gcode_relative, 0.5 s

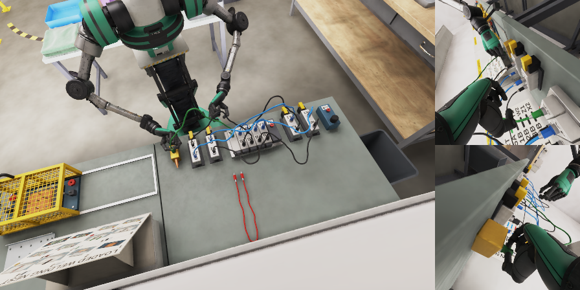R 516 -156 76, 98 -17 -12, 17 98 3, 2, tips 14 34 106, 18 58 109, 6 46 63, -10 43 56, -22 42 51. L 499 125 129, 97 -4 -24, 4 100 0, 10, tips 18 -29 107, 17 -65 108, 6 -44 74, -10 -40 66, -21 -39 59. Base. Camera 1048 -61 992, -45 11 -89, 41 91 -9

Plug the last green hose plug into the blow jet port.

T1 G91 G1 X-0.2 Y-0.2 Z2.9 A0.0 B0.0 C0.0 S0.0
T2 G91 G1 X0.0 Y0.0 Z0.0 A0.0 B0.0 C0.0 S9.5
